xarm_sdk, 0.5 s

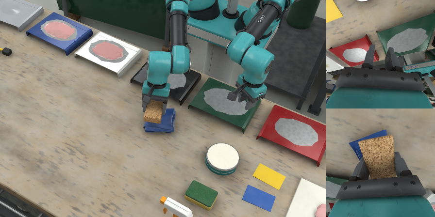R 843 37 952, 26 10 -96, 34 -94 0, 62. L 729 339 1056, 0 -1 -100, -51 -86 1, 30. Camera 1754 519 2131, -59 -29 -75, -48 87 4
right.set_servo_cartesian([843.0, 36.6, 951.8, -180.0, -16.2, 20.0])
right.set_gripper_position(556)
left.set_servo_cartesian([728.9, 339.4, 1055.6, 179.7, 0.0, -30.4])
left.set_gripper_position(268)

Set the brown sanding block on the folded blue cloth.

right.set_servo_cartesian([836.2, 70.9, 924.8, -179.9, -16.2, 20.8])
right.set_gripper_position(523)
left.set_servo_cartesian([728.7, 339.4, 1055.6, 179.7, -0.1, -30.4])
